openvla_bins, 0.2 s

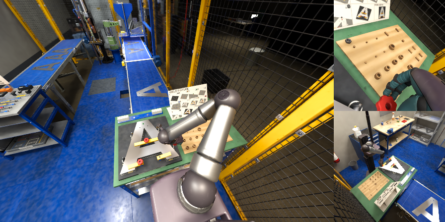R 57 229 813, -7 68 73, 82 -37 43, 33, tips 14 22 124, 24 70 125, 6 71 125, -10 43 56, -22 42 51. Base. Camera 896, 0 -69 -72

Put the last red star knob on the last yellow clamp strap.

96 144 113 128 124 117 49 128 128 128 128 128 128 128 128 128 128 128 128 128 128 128 128 128 128
